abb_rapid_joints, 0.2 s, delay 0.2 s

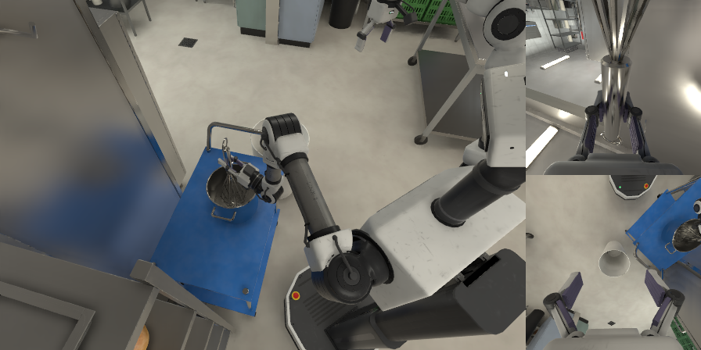R joints 157 0 71 0 -86 0, 564 -249 1470, 0 0 -100, 0 100 0, 96. L joints 105 -13 109 39 104 6, 636 275 1142, 88 43 20, -44 90 0, 24. Torso joints 838. Camera 48 459 1937, 47 -28 -83, -51 -86 0
T_ROB_R: MoveAbsJ [157.1,0.0,71.4,0.0,-85.5,0.0], vmax, fine, tool0;
T_ROB_R: g_MoveTo 96.0;
T_ROB_L: MoveAbsJ [104.6,-12.7,109.3,39.3,103.9,5.8], vmax, fine, tool0;
T_ROB_L: g_MoveTo 24.4;
Set_torso [838.0];

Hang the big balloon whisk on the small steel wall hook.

T_ROB_R: MoveAbsJ [157.4,0.0,71.8,0.0,-85.4,0.0], vmax, fine, tool0;
T_ROB_L: MoveAbsJ [111.4,-13.8,114.2,40.0,101.5,6.2], vmax, fine, tool0;
T_ROB_L: g_MoveTo 0.2;
